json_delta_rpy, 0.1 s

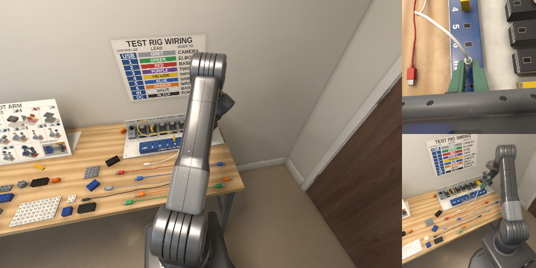R 607 -149 79, 1 63 -78, 100 -1 0, 11. Base. Head -12 44. Camera -87 -19 755, 70 -15 -70, -21 -98 0

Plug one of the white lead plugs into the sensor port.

{"arm": {"position": {"x": 0.4, "y": -0.4, "z": -3.1}, "grip": 0.00}}
